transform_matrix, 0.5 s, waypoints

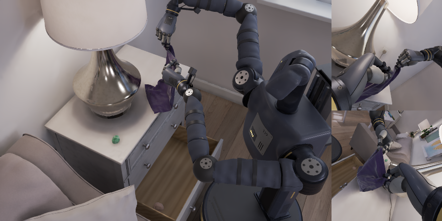R 320 -572 1004, 17 -5 -98, 56 83 5, 0, tips 19 50 120, 28 57 126, 5 40 120, -10 42 56, -22 42 51. L 322 -437 1005, -44 -89 -16, -89 45 -8, 0, tips 14 -39 125, 24 -48 125, 6 -48 126, -10 -43 56, -22 -41 51. Camera 692 661 2007, -19 -63 -75, -96 28 1
right matrix: -0.810 0.561 0.171 0.320 0.561 0.826 -0.053 -0.572 -0.171 0.054 -0.984 1.004; gripper: 0.000; thumb: 0.019 0.050 0.120; index: 0.028 0.057 0.126; middle: 0.005 0.040 0.120; ring: -0.010 0.042 0.056; little: -0.022 0.042 0.051
left matrix: -0.144 -0.889 -0.436 0.322 -0.110 0.452 -0.885 -0.437 0.983 -0.079 -0.163 1.005; gripper: 0.000; thumb: 0.014 -0.039 0.125; index: 0.024 -0.048 0.125; middle: 0.006 -0.048 0.126; ring: -0.010 -0.043 0.056; little: -0.022 -0.041 0.051

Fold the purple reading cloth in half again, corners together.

right matrix: -0.812 0.557 0.172 0.322 0.558 0.828 -0.047 -0.570 -0.169 0.057 -0.984 1.013; thumb: 0.020 0.071 0.109; index: 0.020 0.036 0.117; middle: 0.004 0.036 0.116; little: -0.021 0.042 0.051
left matrix: -0.145 -0.888 -0.437 0.323 -0.110 0.453 -0.885 -0.436 0.983 -0.080 -0.163 1.014; thumb: 0.019 -0.074 0.106; index: 0.018 -0.031 0.117; middle: 0.004 -0.031 0.114; little: -0.021 -0.041 0.052
